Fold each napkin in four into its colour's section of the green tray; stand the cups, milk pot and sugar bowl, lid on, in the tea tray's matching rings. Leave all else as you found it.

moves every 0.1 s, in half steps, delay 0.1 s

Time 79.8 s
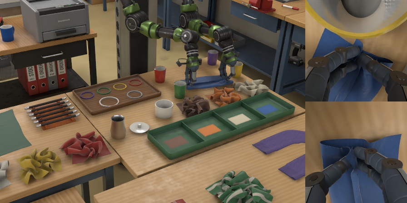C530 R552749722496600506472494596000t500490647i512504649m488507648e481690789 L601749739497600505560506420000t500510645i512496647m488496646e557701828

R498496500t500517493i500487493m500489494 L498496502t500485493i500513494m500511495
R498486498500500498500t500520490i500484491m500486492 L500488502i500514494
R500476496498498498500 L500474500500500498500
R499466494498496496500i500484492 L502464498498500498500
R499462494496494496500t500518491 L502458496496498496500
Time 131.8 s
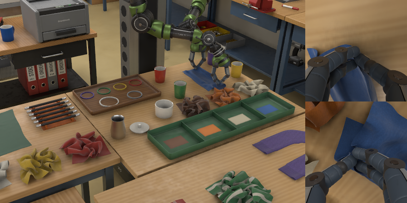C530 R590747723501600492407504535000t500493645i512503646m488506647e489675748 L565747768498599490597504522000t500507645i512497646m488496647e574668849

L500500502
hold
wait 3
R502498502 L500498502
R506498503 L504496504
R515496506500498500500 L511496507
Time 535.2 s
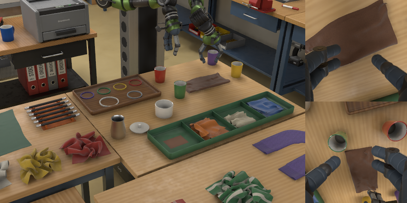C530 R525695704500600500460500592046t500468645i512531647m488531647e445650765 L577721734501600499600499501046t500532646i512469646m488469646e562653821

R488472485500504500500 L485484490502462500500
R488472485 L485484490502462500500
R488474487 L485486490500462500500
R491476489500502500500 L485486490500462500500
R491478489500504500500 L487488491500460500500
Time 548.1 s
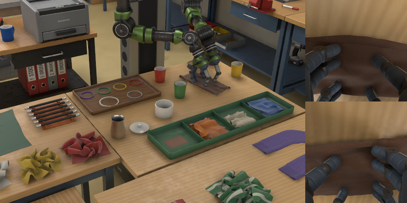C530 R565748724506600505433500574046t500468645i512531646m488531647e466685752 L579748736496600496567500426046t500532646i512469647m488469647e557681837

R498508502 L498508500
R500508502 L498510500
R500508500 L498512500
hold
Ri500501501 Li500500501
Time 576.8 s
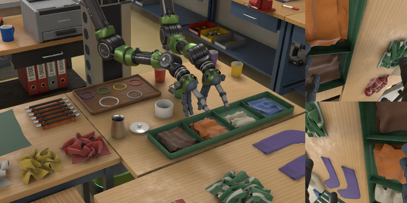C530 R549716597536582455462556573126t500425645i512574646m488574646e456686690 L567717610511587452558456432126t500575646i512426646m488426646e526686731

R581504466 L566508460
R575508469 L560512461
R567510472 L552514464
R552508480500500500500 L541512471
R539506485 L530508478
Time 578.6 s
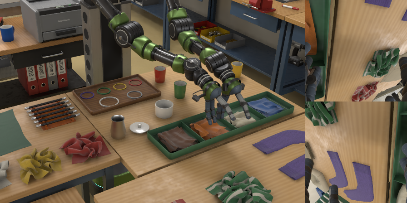C530 R570719588537581454462558572126t500425645i512574646m488574646e475666678 L584721598510587452560456433126t500575646i512426646m488426646e536674718

hold
R496504502e502504498 L498506502e502504496
R496520502e502520498 L498522502e502518496
R496540502e504536496 L498542502e502536496
R496558502e504544496 L498558502e501546494
R496566502e505546493 L498566502e501550494
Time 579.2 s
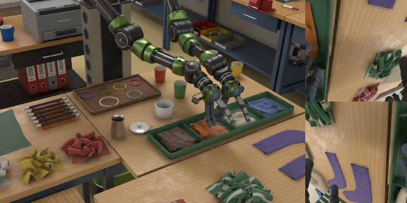C530 R570723588537581454462558572126t500425645i512574646m488574646e475669678 L584725598510587452560456433126t500575646i512426646m488426646e536677718

R496562502e505548495 L498564502e501550494
R496552502e504550496 L498554502e502550496
R496534502e500552498 L498536502e502548496
R496518502
hold
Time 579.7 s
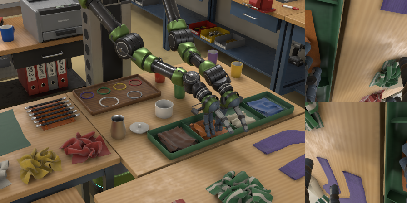C530 R570734588537581454462558572126t500425645i512574646m488574646e475680678 L584737598510587452560456433126t500575646i512426646m488426646e536688718

hold
hold
R496500502 L498502500
R496504502 L498504500
R496506502 L498506498
R496508502 L498506500
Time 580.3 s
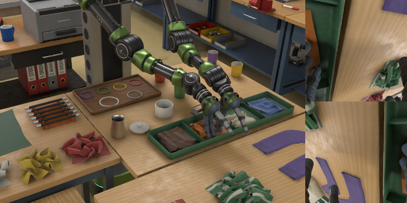C530 R570735588537581454462558572126t500425645i512574646m488574646e475682678 L584738598510587452560456433126t500575646i512426646m488426646e536690717

hold
hold
hold
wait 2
R496498502 L498500502
R496500502 L498502502
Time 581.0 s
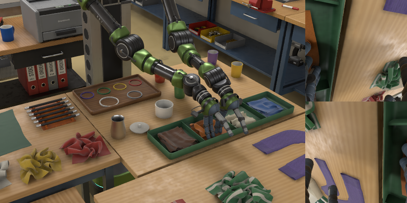C530 R570737588537581454462558572126t500425645i512574646m488574646e476681677 L584739598510587452560456433126t500575646i512426646m488426646e536690717

R496502504 L498504502
R496502504 L498504502
R496502504 L498506502
R496504502 L498506502
L498508502
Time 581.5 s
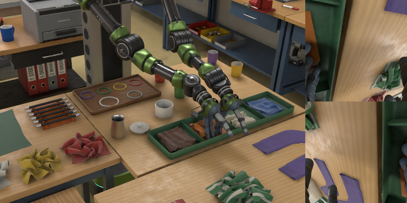C530 R570737588537581454462558572126t500425645i512574646m488574646e476681677 L584739598510587452560456433126t500575646i512426646m488426646e536689717

R494506503
Li500499500
hold
hold
R494504503i500501500 L500506504
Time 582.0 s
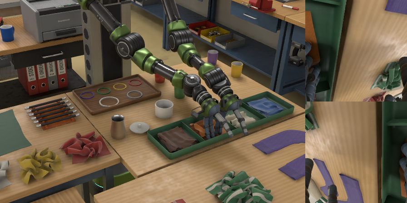C530 R570738588536581454462558572126t500425645i512573647m488574646e477680676 L584739598510587452560456433126t500575646i512427647m488426646e536689716

R494502503 L505506507i500499500
L509506511
L512506513
L514506514i500499500
Ri500501500 L514506514
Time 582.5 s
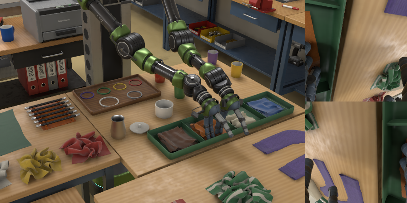C530 R570738588536581454462558572126t500425645i512574647m488574646e477679676 L585739598509587452560457433126t500575646i512426647m488426646e537689717

L514506514
L514506514
L514506514
Ri500502499 L514506514
L512506513
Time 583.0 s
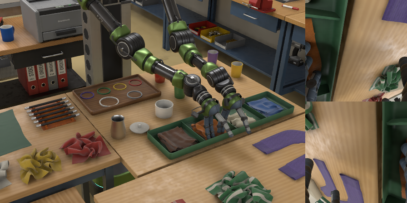C530 R570738588536581454462558572126t500425645i512573647m488574646e477680677 L587739600509587452560457433126t500575646i512426647m488426646e537690718

L509506511
L505506507
hold
hold
Ri500503499
hold
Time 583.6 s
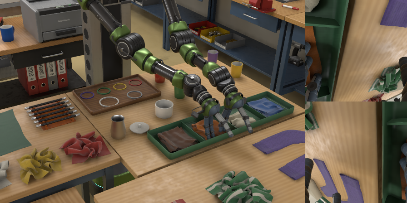C530 R570738588537581454462558572126t500425645i512574647m488574646e477680677 L589739602509587452560457433126t500575646i512426647m488426646e538691719

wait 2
Li500500499
R494500503 L500504504
R494490503e498492500 L500494504e500488500
R494474503e498474500 L500476504e500472500
R492452503e496462502 L498454502e500456500
R495430505i500499500e494454503 L496434502498500498500i500500501e500446500
R493428505e496450502 L496430504e500442498
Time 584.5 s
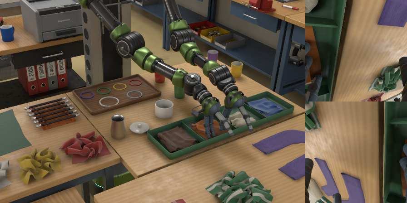C530 R571735587536581454462558572126t500425645i512576646m488574646e476677677 L589737602510587452560456433126t500575646i512426646m488426646e538688720

R495432505e500444500 L496436502e502440496
R494440503e502440498 L498440502e503438494
R496442502e504438496 L498444500e503436494
R496442502e504436496 L498444500e503436494
R496448502e505432495 L498450502e503436494
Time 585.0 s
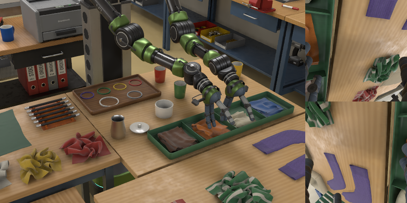C530 R570722588537581454462558572126t500425645i512574646m488574646e476667677 L589724602510587451560456433126t500575646i512426647m488426646e538677720

R496462502e507442493 L498464502e503446494
Re505460495
hold
L498496502
R496496502
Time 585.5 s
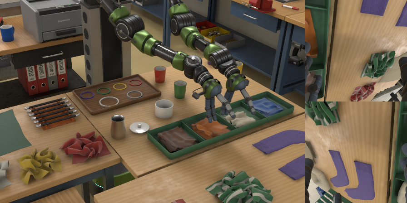C530 R570716588537581454462558572126t500425645i512574646m488574646e476658677 L589718602510587451560456433126t500575646i512426647m488426646e538669720

hold
hold
R487492512t500505500i500494500m500494500 L491494511t500495500i500505500m500505500
R478488521t500512500i500487500m500487500 L486490522t500488500i500512500m500512500
R462482533t500512500i500488500m500488500 L476486539m500512500
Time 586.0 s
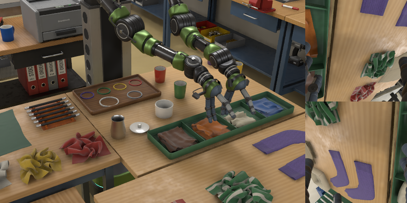C530 R570716588537581454462558572126t500426646i512573647m488573647e476659677 L589718602510587451560456433126t500574646i512427647m488427647e537669720

R449478546t500511500i500489500m500489500 L468480554t500490499i500510499m500511499
R436478556t500511500i500490500m500490500 L458478567502500500500t500490499i500510499m500511499
R427478565504500502500t500503501i500497501m500496501 L453478576504500500500t500498500i500501500m500502500
R421482566511502507500t500501500i500498500m500498500 L451480582510500501500t500491501i500506501m500507501
R419484568518502512500t500501500i500498500m500498500 L453484584516502502500t500498500i500501500m500502500
